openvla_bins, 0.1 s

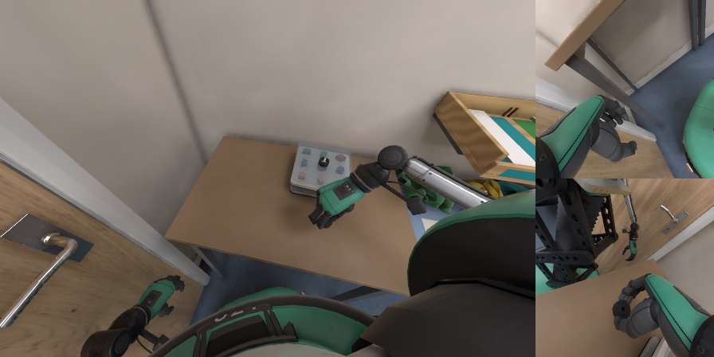R 164 116 495, -2 63 78, -94 25 -23, 29, tips 15 25 124, 24 68 125, 6 70 125, -10 42 57, -21 41 52. L -303 392 585, -3 63 78, -21 76 -62, 40, tips 15 -19 125, 21 -74 125, 4 -74 125, -12 -75 122, -27 -77 109. Base. Camera 1352, 2 -63 -78

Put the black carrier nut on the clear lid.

131 109 131 128 132 133 36 128 129 128 128 128 128 128 128 128 128 128 128 128 128 128 128 128 128 128 128 128 107 128 128 128 128 128 128 128 128 128 128 128 128 128 128 128 128 128 128
